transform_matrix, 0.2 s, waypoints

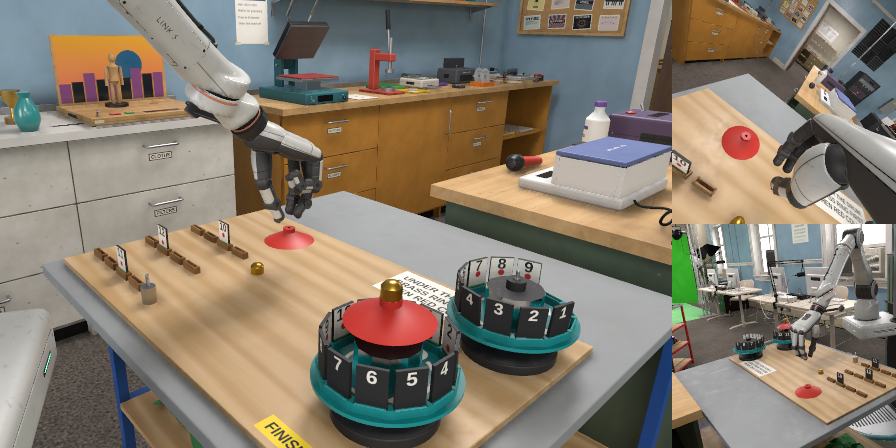R 559 472 129, 7 3 -100, 89 46 8, 16, tips 21 48 177, 34 86 179, 9 85 178, -14 57 94, -30 56 84. Base. Camera 335 -515 465, 29 89 -34, 95 -31 2
matrix: -0.457 0.886 0.075 0.559 0.889 0.456 0.034 0.472 -0.004 0.082 -0.997 0.129; gripper: 0.016; thumb: 0.021 0.048 0.177; index: 0.034 0.086 0.179; middle: 0.009 0.085 0.178; ring: -0.014 0.057 0.094; little: -0.030 0.056 0.084
base: 0.000 0.000 0.000

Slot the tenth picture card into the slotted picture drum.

matrix: -0.442 0.894 0.069 0.522 0.897 0.441 0.037 0.513 0.003 0.078 -0.997 0.122; ring: -0.014 0.057 0.093; little: -0.030 0.056 0.083
